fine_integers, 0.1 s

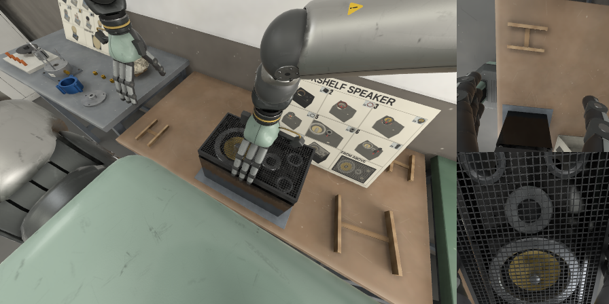R 372 102 178, 0 0 -100, -100 -4 0, 126, tips 0 -97 130, 23 93 134, 0 93 135, -23 93 135. L 362 495 262, -1 0 -100, 100 6 -1, 126, tips 0 76 145, 23 -74 147, 0 -74 147, -23 -74 146. Base. Camera 112 39 590, 45 27 -85, 52 -85 0
37191,10187,17792,22596,-21808,-53,12610,0,-9719,12993,2303,9317,13444,0,9302,13457,-2303,9275,13482,36201,49478,26190,-21473,-22838,138,12610,0,7623,14467,2303,-7394,14695,0,-7439,14683,-2303,-7414,14636,0,0,0

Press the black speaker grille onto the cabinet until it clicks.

37133,10185,17632,22587,-21818,-49,12610,0,-7920,14093,2303,8517,13944,0,8501,13958,-2303,8195,14081,36194,49485,26189,-21476,-22841,144,12610,0,7608,14475,2303,-7448,14698,0,-7429,14690,-2303,-7417,14622,0,6,3
